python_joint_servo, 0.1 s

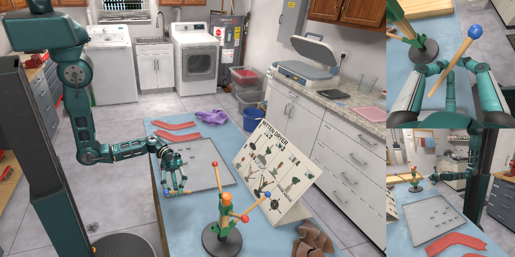R joints 14 -11 105 -81 -62 -141, 301 -278 140, -23 -80 -56, -68 54 -49, 19, tips 0 -13 153, 18 10 154, -17 10 153. Torso joints 806. Base. Camera 7 -872 834, 45 73 -52, 85 -52 1
arm.servo_j([0.240, -0.192, 1.838, -1.405, -1.078, -2.454])
arm.gripper.move(0.019)
arm.move_thumb(0.000, -0.013, 0.153)
arm.move_index(0.018, 0.010, 0.154)
arm.move_middle(-0.017, 0.010, 0.153)
torso.move(0.806)
base.move(0.000, 0.000, 0.000)

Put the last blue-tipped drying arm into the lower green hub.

arm.servo_j([0.332, -0.179, 1.788, -1.527, -1.028, -2.395])
arm.gripper.move(0.004)
arm.move_thumb(0.000, -0.004, 0.149)
arm.move_index(0.017, 0.009, 0.154)
arm.move_middle(-0.015, 0.009, 0.153)
